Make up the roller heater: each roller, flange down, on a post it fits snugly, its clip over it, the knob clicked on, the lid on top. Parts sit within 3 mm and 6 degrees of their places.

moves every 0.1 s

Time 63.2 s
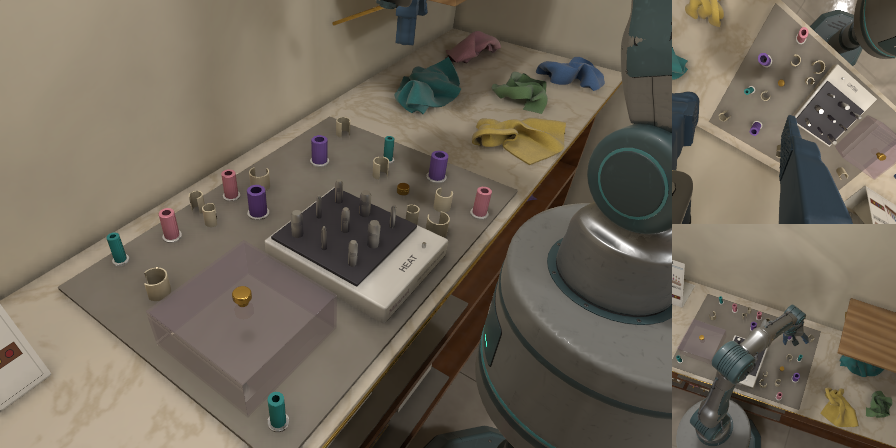C541 R531593487500600500470500405090e576491411

R501499499500500500460
R506499501500501500460
R514499505500501500460
R526506510500503500462
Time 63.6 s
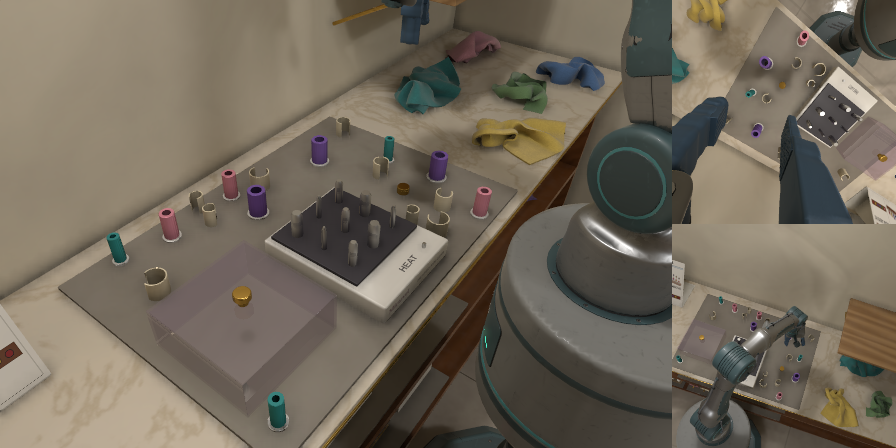C541 R534593488500600500469500405054e576491411

R537517515501504500500
R539530516501504500500
R534541514500503500500
R527548511500503500500
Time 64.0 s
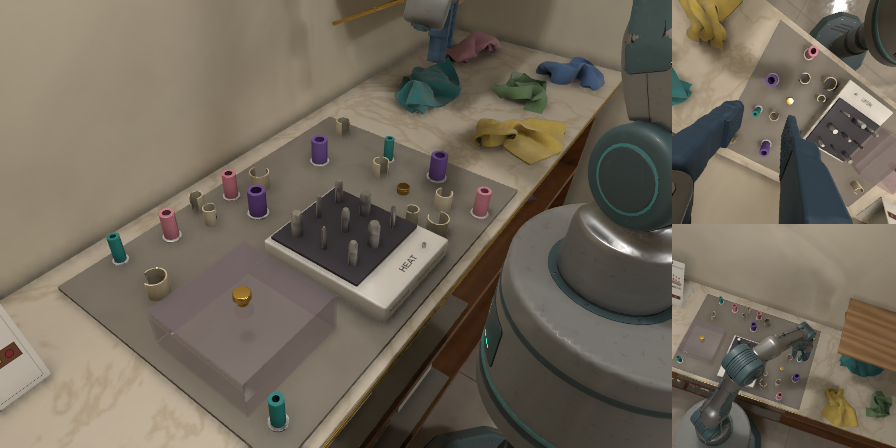C541 R549607495500600499464499407049e579493417

R522553509
R517550506501502500500
R513545504
R509533502
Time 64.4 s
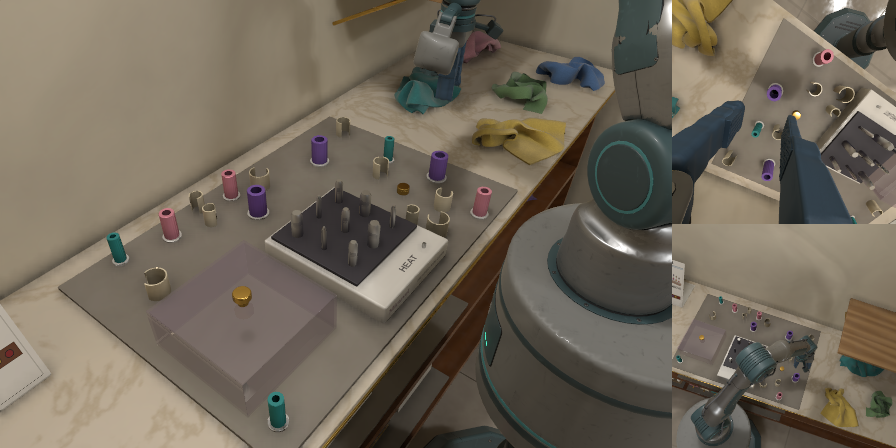C541 R555627498499600499461499408049e578499429

R506522501
R504511500
hold
hold
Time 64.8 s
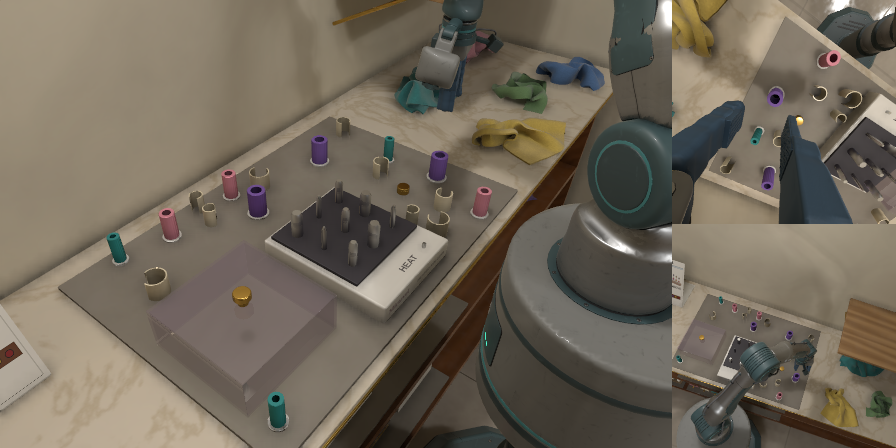C541 R556632498500600500461500408049e578501432

hold
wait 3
R500497498
hold
hold
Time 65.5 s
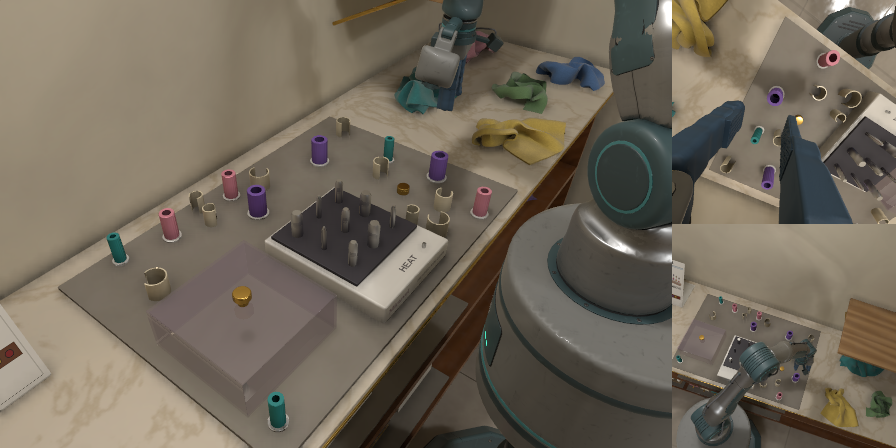C541 R556631498500600500461500408049e578501432

hold
R501499498
R501503498e499505501
R501511499e499513501
R501519499e499521502
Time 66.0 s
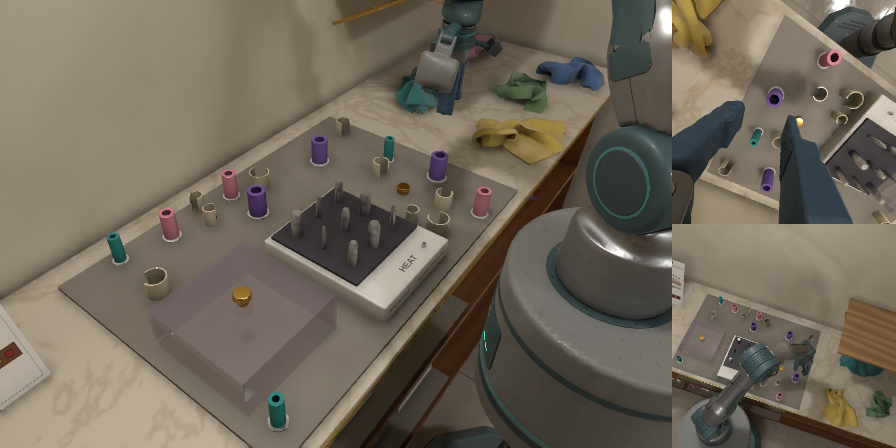C541 R556635498500600500461500408049e578503432

R501525499500501500500e499525503
R501525499e498525503
R501524499e499524503
R500521499e499522501
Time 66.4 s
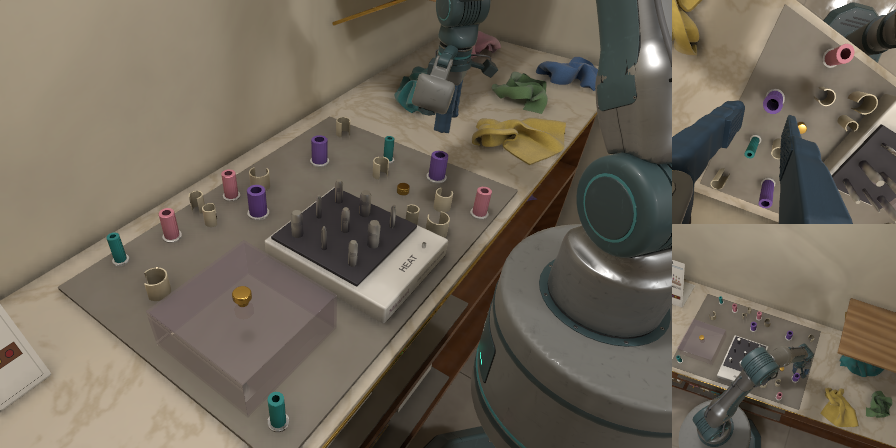C541 R556646498500600500461500408049e578513433

R500520498e499522501
R501518498e499521500
R501518499e500521500
R501519499e500522500
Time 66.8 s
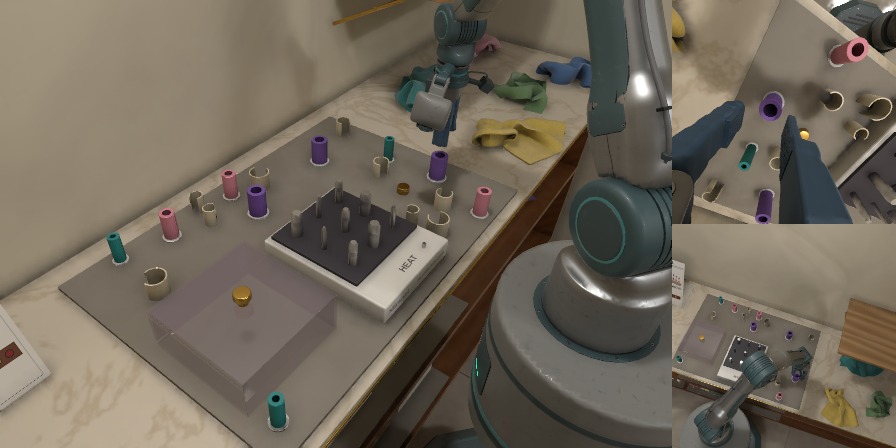C541 R556654498500600500461500408049e578521433

R500516499e500521498
R500509499e500514497
hold
R501498499
